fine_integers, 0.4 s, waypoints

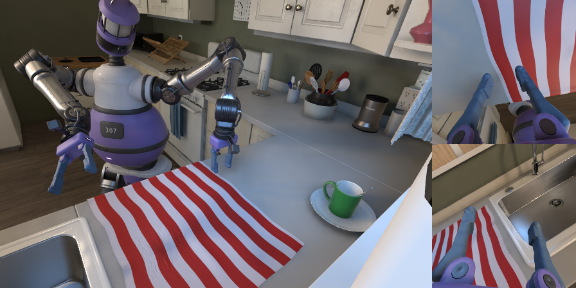R 681 201 1088, 84 44 -32, 20 -80 -56, 100. L 395 541 991, 0 0 -100, 71 -71 0, 44. Camera 1100 587 1471, -87 -9 -49, -14 99 7
68119,20061,108760,-21393,1661,-13132,10000,39525,54139,99088,-29014,-12013,38,4382

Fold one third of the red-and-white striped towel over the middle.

64232,24447,101617,-21662,-6880,-13844,10000,39546,54136,99074,-29012,-12011,50,4382
